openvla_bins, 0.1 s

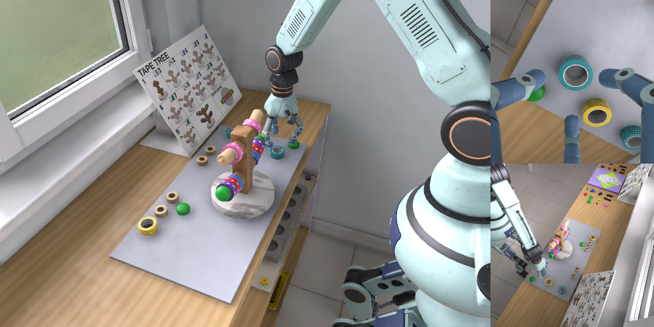R 103 -79 1098, 1 78 63, -96 -17 23, 62, tips 0 -39 146, 34 20 147, -34 19 146. Base. Camera 708, -1 -78 -63

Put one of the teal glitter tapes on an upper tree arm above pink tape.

127 133 131 128 128 128 111 128 128 128 128 128 128 128 128 128 128 128 128
